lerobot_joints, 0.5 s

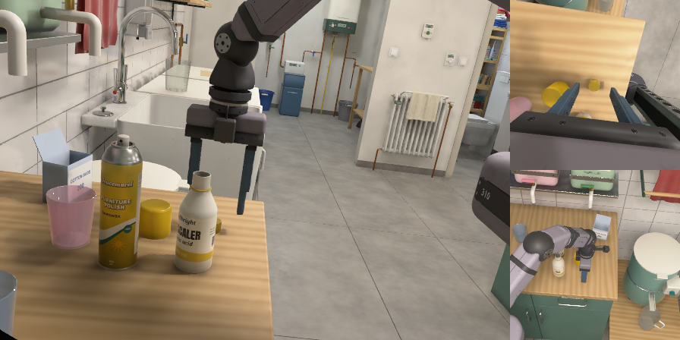R joints 37 54 80 1 46 -126, 467 -300 53, 1 1 -100, -100 1 -1, 74. Torso joints 905. Camera 448 466 370, -5 -95 -31, -99 1 13
{"j1.pos": 36.7, "j2.pos": 53.5, "j3.pos": 79.8, "j4.pos": 0.8, "j5.pos": 46.4, "j6.pos": -126.4, "grip.pos": 58, "t1.pos": 905.0}

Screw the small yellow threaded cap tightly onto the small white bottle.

{"j1.pos": 36.5, "j2.pos": 59.0, "j3.pos": 76.9, "j4.pos": 0.2, "j5.pos": 43.9, "j6.pos": -125.7, "grip.pos": 39, "t1.pos": 905.1}
